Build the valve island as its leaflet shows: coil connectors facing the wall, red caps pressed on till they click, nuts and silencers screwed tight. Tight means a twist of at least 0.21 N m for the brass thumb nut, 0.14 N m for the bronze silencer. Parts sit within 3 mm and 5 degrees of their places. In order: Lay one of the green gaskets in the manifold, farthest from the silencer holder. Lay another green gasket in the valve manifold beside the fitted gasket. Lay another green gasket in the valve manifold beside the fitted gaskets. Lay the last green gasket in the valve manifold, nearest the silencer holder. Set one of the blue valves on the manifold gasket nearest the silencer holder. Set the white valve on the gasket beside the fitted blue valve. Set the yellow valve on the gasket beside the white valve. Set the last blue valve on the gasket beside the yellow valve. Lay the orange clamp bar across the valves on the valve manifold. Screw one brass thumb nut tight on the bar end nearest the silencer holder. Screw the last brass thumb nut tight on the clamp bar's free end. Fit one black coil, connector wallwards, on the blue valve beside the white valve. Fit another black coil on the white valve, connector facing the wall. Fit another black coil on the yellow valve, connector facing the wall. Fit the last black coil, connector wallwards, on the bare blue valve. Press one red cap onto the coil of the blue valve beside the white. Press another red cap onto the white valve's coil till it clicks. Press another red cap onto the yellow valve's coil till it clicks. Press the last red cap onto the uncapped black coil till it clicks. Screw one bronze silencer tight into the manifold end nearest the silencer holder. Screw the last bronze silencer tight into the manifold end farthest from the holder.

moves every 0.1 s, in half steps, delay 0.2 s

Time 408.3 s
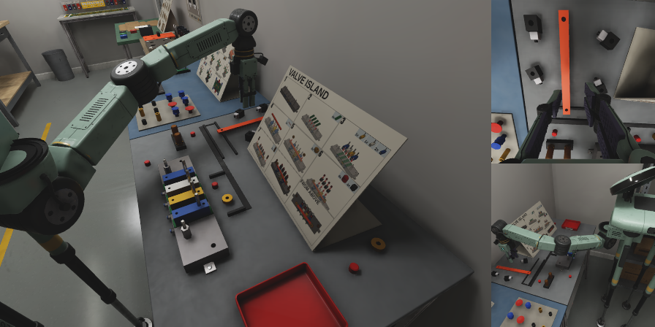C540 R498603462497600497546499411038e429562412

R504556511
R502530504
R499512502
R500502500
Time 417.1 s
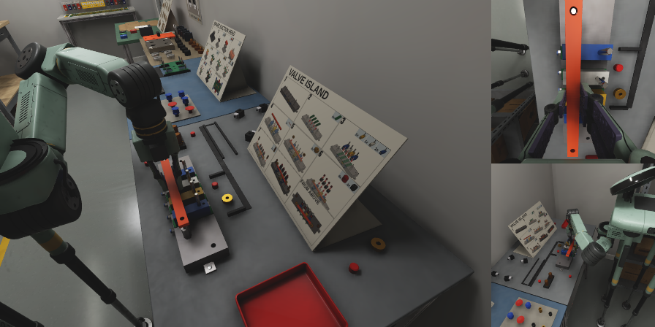C540 R451601360501600500591499540022e375547409

Re505504504
hold
hold
R498502499503500503500
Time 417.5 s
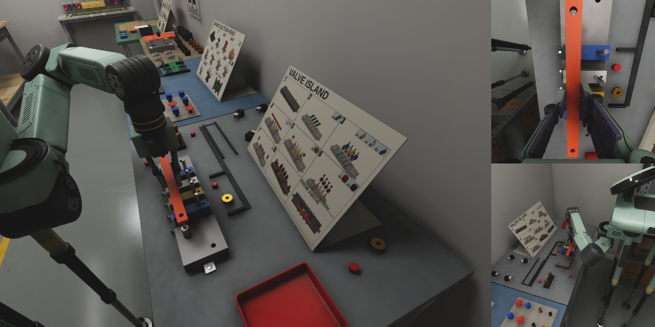C540 R451600360501600500591500540022e376548410

R498504499506500502500
R501508498
R500514500502500501500
R500518500
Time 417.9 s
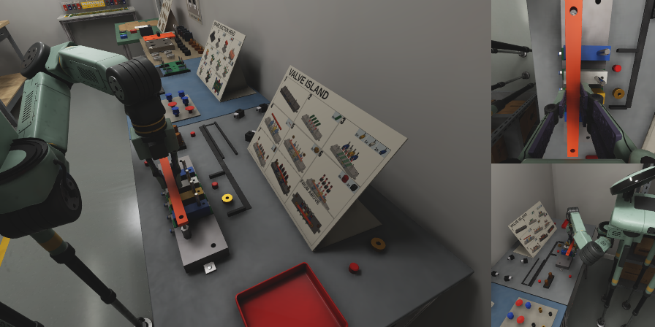C540 R451601359499600502592500540022e377547409

R500520500
R500520500
R500520500
R500516500
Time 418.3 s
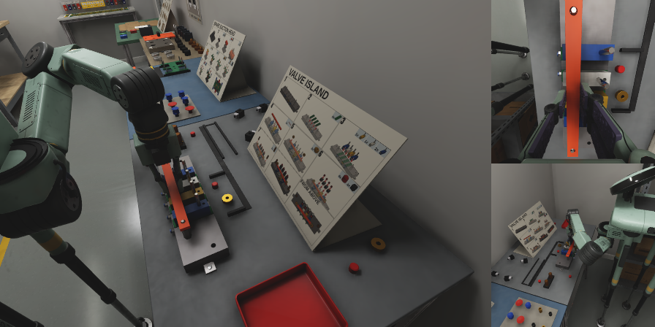C540 R451606360499600503592500540022e378547410

R500510500
R500504500
hold
hold
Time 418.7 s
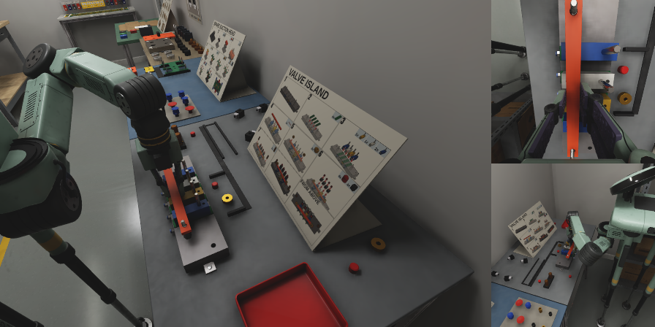C540 R451608360499600503592500540022e378548410

R500502500500500500510
R500502500500500500507
hold
hold
hold
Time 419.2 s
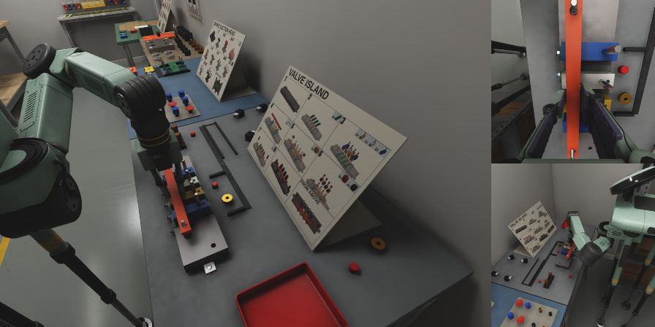C540 R451608359499600503592500540029e378548410

hold
R500482500
R500460500
R500444500
R503436500500502500517e510498501
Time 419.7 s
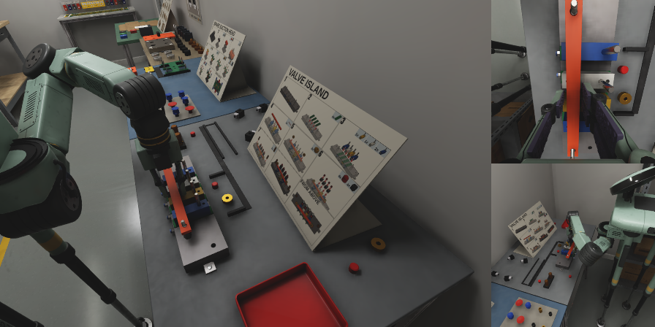C540 R451604360499600503592500540029e377547409

R519434503500506500500e532500506
R542438507499510502500e548486502
R573454511499514502500e571478501
R594480514499516502500e587486504
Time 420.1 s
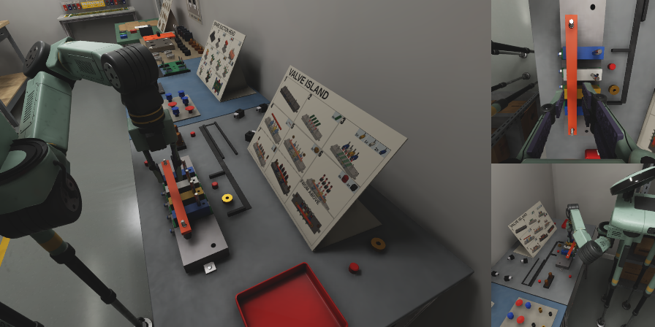C540 R455590360499600502593500536039e383545410

R602512515498520499500
R593542515498520499500
R572570512498520499500
R552592508500520497500
